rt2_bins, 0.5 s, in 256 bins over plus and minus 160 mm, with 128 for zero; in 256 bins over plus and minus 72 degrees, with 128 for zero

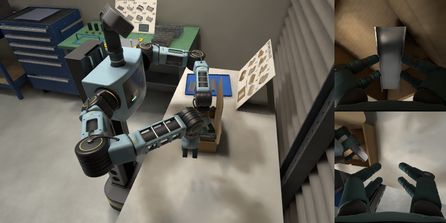R 434 -192 978, -5 26 -97, 18 -95 -26, 36, tips 18 -26 131, 19 26 131, -19 26 131, -19 -26 131. L 437 16 852, -1 1 -100, 83 -55 -1, 37, tips 19 27 112, 19 -27 113, -19 -26 113, -19 27 113. Base. Camera 559 -737 1687, -27 69 -67, 95 32 -6

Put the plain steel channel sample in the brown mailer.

0 128 128 128 128 128 128 175 128 128 128 128 128 128 128 128 128 128 128 128 128 128 101 128 128 128 203 128 128 128 128 128 128 128 128 128 128 128 128 128 128 128
